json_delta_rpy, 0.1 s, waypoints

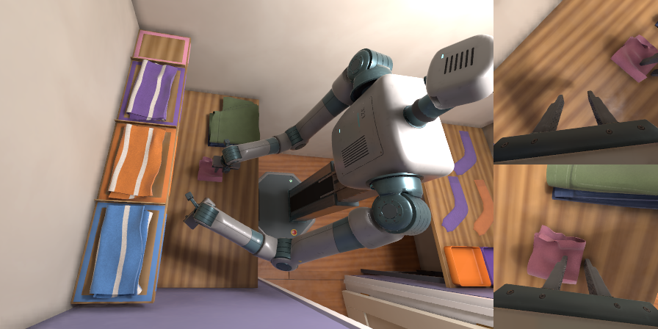R 516 -64 16, 11 -5 -99, -99 0 -11, 42. L 635 170 97, 21 -18 -96, -65 -76 0, 60. Base. Camera 584 338 1202, -16 -35 -92, -98 -1 17

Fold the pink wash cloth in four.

{"right": {"position": {"x": -0.2, "y": 0.2, "z": -4.2}, "rotation": {"roll": 0.6, "pitch": -0.2, "yaw": -0.1}}, "left": {"position": {"x": -0.3, "y": -0.6, "z": 0.3}, "rotation": {"roll": 0.0, "pitch": 0.0, "yaw": -0.3}}, "base": {"forward": -0.1, "left": -0.2, "turn_left": 0.0}}
